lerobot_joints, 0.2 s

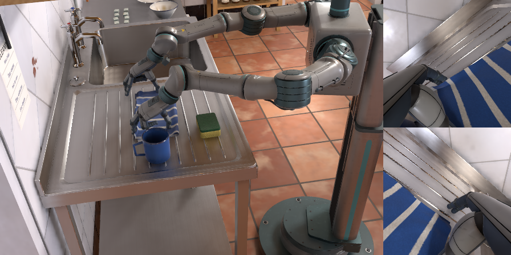R joints 95 -16 72 21 79 61 -170, 730 116 911, 2 3 -100, 97 26 2, 93, tips 15 -11 122, 24 104 119, 6 105 123, -9 32 78, -19 32 70. L joints 116 63 58 93 -92 -61 73, 643 339 911, 6 -6 -100, -95 -30 -4, 93, tips 16 9 122, 24 -103 119, 6 -105 123, -8 -32 78, -18 -32 70. Torso joints 735. Camera 295 1423 1720, 16 -79 -59, -99 -15 -5
{"right_j1.pos": 94.9, "right_j2.pos": -15.7, "right_j3.pos": 71.9, "right_j4.pos": 20.7, "right_j5.pos": 79.1, "right_j6.pos": 60.5, "right_j7.pos": -170.0, "right_grip.pos": 100, "right_thumb_x.pos": 14.8, "right_thumb_y.pos": -10.8, "right_thumb_z.pos": 122.0, "right_index_x.pos": 23.7, "right_index_y.pos": 103.8, "right_index_z.pos": 119.0, "right_middle_x.pos": 6.3, "right_middle_y.pos": 104.8, "right_middle_z.pos": 123.1, "right_ring_x.pos": -8.5, "right_ring_y.pos": 31.6, "right_ring_z.pos": 78.5, "right_little_x.pos": -18.6, "right_little_y.pos": 32.2, "right_little_z.pos": 70.4, "left_j1.pos": 115.9, "left_j2.pos": 63.0, "left_j3.pos": 58.5, "left_j4.pos": 92.9, "left_j5.pos": -91.7, "left_j6.pos": -61.3, "left_j7.pos": 73.1, "left_grip.pos": 100, "left_thumb_x.pos": 15.6, "left_thumb_y.pos": 9.3, "left_thumb_z.pos": 121.7, "left_index_x.pos": 23.6, "left_index_y.pos": -103.4, "left_index_z.pos": 119.2, "left_middle_x.pos": 6.1, "left_middle_y.pos": -104.9, "left_middle_z.pos": 123.1, "left_ring_x.pos": -8.4, "left_ring_y.pos": -31.8, "left_ring_z.pos": 78.1, "left_little_x.pos": -18.1, "left_little_y.pos": -32.1, "left_little_z.pos": 70.2, "t1.pos": 735.2}

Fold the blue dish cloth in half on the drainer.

{"right_j1.pos": 94.8, "right_j2.pos": -15.7, "right_j3.pos": 71.8, "right_j4.pos": 20.8, "right_j5.pos": 78.9, "right_j6.pos": 59.7, "right_j7.pos": -169.4, "right_grip.pos": 91, "right_thumb_x.pos": 15.3, "right_thumb_y.pos": 0.1, "right_thumb_z.pos": 122.0, "right_index_x.pos": 23.6, "right_index_y.pos": 95.7, "right_index_z.pos": 121.5, "right_middle_x.pos": 6.3, "right_middle_y.pos": 95.8, "right_middle_z.pos": 123.1, "right_ring_x.pos": -8.7, "right_ring_y.pos": 31.4, "right_ring_z.pos": 77.9, "right_little_x.pos": -18.3, "right_little_y.pos": 32.3, "right_little_z.pos": 70.7, "left_j1.pos": 115.8, "left_j2.pos": 62.9, "left_j3.pos": 58.4, "left_j4.pos": 92.8, "left_j5.pos": -92.0, "left_j6.pos": -61.1, "left_j7.pos": 73.3, "left_grip.pos": 90, "left_thumb_x.pos": 15.5, "left_thumb_y.pos": -1.7, "left_thumb_z.pos": 122.2, "left_index_x.pos": 23.6, "left_index_y.pos": -95.4, "left_index_z.pos": 121.7, "left_middle_x.pos": 6.1, "left_middle_y.pos": -95.9, "left_middle_z.pos": 123.1, "left_ring_x.pos": -8.4, "left_ring_y.pos": -31.7, "left_ring_z.pos": 77.7, "left_little_x.pos": -17.8, "left_little_y.pos": -32.5, "left_little_z.pos": 71.2, "t1.pos": 735.1}
